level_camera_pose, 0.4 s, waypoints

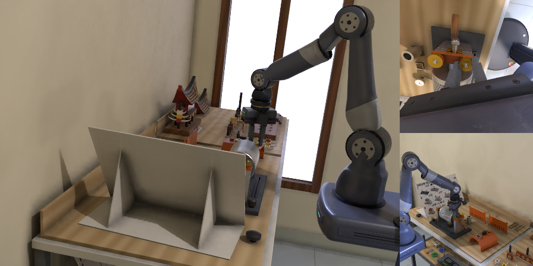R 237 473 1541, 0 100 0, 98 0 22, 25. Base. Camera 634, 3 28 96, 100 -9 0
R559618635500600500598500522025 B500500500

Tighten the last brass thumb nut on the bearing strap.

R559618636500600500600500490017
